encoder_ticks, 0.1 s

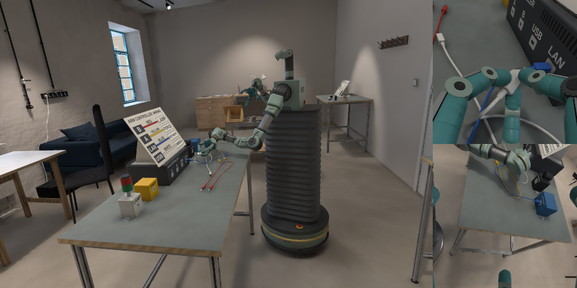R joints 53 43 -22 129 -100 93 -130, 379 -83 340, 3 87 -49, 100 -3 1, 142, tips 0 -82 147, 71 41 147, -71 41 147. L joints 18 29 -8 91 2 -125 -108, 456 591 73, 3 95 -32, 77 18 62, 17, tips 0 25 146, 11 5 143, -11 5 143. Torso joints 421. Base. Camera -360 1867 546, 47 -84 -27, -88 -46 -9
2654,2539,1793,3517,905,3104,568,142,0,-82,147,71,41,147,-71,41,147,2258,2380,1954,3086,2068,626,814,17,0,25,146,11,5,143,-11,5,143,421,0,0,2048

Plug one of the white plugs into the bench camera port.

2654,2539,1793,3517,905,3104,568,142,0,-82,147,71,41,147,-71,41,147,2249,2405,1842,3136,2063,628,722,26,0,24,146,-18,8,124,17,8,124,421,0,0,2048
